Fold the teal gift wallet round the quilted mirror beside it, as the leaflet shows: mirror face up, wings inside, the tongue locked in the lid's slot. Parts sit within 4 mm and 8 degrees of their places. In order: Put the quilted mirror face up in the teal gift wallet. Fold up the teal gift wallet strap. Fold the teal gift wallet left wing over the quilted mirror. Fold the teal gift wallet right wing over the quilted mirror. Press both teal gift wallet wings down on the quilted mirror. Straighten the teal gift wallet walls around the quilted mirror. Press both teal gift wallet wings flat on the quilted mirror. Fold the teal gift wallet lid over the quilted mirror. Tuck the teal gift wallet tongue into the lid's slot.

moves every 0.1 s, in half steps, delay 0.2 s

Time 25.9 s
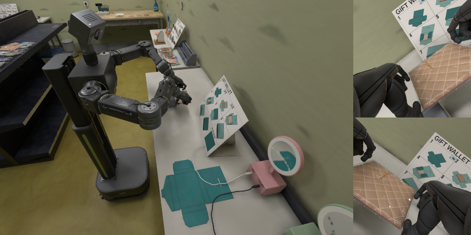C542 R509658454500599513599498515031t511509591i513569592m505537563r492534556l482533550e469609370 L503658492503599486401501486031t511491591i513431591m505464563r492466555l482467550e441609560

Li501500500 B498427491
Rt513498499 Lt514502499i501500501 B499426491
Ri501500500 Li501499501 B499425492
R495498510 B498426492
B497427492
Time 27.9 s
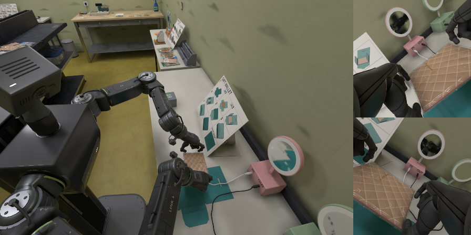C542 R518658330501599514600498506032t511509591i513570592m505537563r492534556l482533550e471609251 L515658367502599487400501495033t510492591i514429592m505464563r492466555l482467550e459609443

hold
Lt514500499
Ri500500499
Rt513499499 Lt514500499
Lt514499499
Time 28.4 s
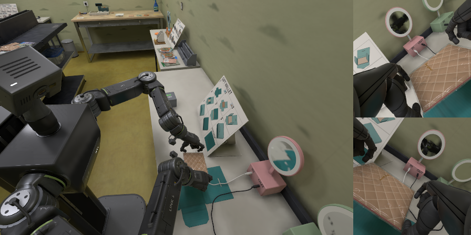C542 R518658331501599514600498506033t511508591i513570592m505537563r492534556l482533550e471609251 L515658368502599486400501495032t510492591i513430592m505464563r492466555l482467550e460609443

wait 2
Ri501499500
hold
Ri501498501 Lt515500499
hold
R491506504500500500500 L492506484499496498500t515501499
